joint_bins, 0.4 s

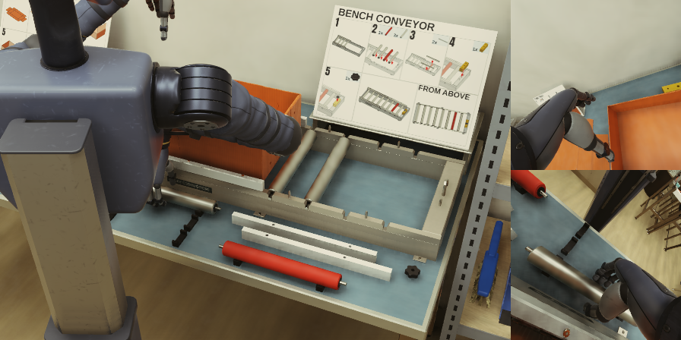R joints 40 29 -75 106 64 -89 -87, 345 -81 32, 30 -12 -94, -87 36 -33, 48, tips 15 15 124, 21 78 125, 4 78 125, -12 78 122, -27 81 109. L joints 73 -6 -51 81 25 -108 55, 587 -85 374, 0 0 -100, -100 0 0, 96, tips 15 12 123, 21 -106 124, 4 -106 125, -13 -107 122, -28 -104 102. Torso joints 805. Base. Camera -959 -361 1132, 78 3 -62, 3 -100 -2

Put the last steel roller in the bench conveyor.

127 127 127 125 127 129 127 127 128 128 128 128 128 128 128 128 128 128 128 128 128 128 128 128 128 128 128 128 128 128 255 128 128 128 128 128 128 128 128 128 128 128 128 128 128 128 128 128 128 128
